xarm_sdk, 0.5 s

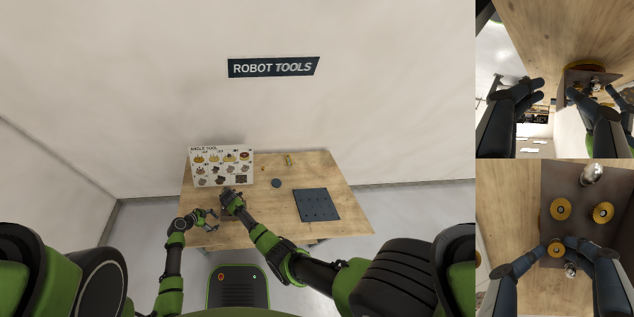R 498 58 69, 0 0 -100, -97 -23 0, 28, tips 0 -23 145, 12 22 146, -12 22 146. L 378 122 104, 4 -67 -74, 100 5 0, 32, tips 0 25 145, 12 -24 147, -12 -24 147. Base. Head 0 52. Camera 108 1 1014, 62 0 -78, 0 -100 0
right.set_servo_cartesian([498.1, 58.2, 68.6, 179.8, 0.0, -76.5])
right.set_gripper_position(189)
right.move_thumb(0.0, -23.3, 145.2)
right.move_index(11.5, 22.0, 146.2)
right.move_middle(-11.5, 21.7, 146.2)
left.set_servo_cartesian([378.2, 122.1, 104.3, 179.9, 42.1, 93.0])
left.set_gripper_position(216)
left.move_thumb(0.0, 25.2, 145.4)
left.move_index(11.5, -23.9, 146.7)
left.move_middle(-11.5, -24.0, 146.8)
base.move(0.0, 0.0, 0.0)
head.move(0.0, 51.6)

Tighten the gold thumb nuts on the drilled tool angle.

right.set_servo_cartesian([498.1, 58.2, 68.9, 179.8, 0.0, -68.6])
right.set_gripper_position(196)
right.move_thumb(0.0, -23.4, 145.2)
right.move_index(11.5, 21.6, 146.2)
right.move_middle(-11.5, 23.5, 147.0)
left.set_servo_cartesian([378.4, 122.2, 104.3, 179.9, 42.1, 93.0])
left.set_gripper_position(212)
left.move_thumb(0.0, 24.4, 145.4)
left.move_index(11.5, -23.6, 146.6)
left.move_middle(-11.5, -23.7, 146.8)
